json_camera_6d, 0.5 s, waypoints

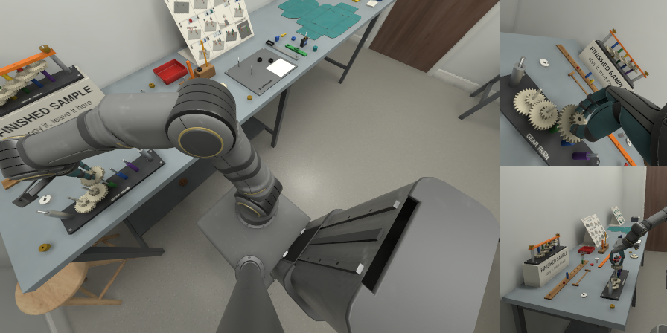R -461 20 473, 0 44 90, -79 -55 27, 18, tips 12 23 104, 21 53 105, 5 54 105. Base. Camera 551, 0 -44 -90
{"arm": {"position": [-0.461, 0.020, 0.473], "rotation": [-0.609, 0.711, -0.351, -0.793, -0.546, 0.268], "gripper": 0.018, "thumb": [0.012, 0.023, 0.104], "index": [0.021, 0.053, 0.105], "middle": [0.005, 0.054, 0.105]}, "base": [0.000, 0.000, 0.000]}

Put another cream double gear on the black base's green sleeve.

{"arm": {"position": [-0.463, 0.023, 0.479], "rotation": [-0.630, 0.700, -0.337, -0.777, -0.568, 0.272], "gripper": 0.003, "thumb": [0.014, 0.037, 0.100], "index": [0.019, 0.044, 0.102], "middle": [0.005, 0.047, 0.102]}, "base": [0.000, 0.000, 0.000]}
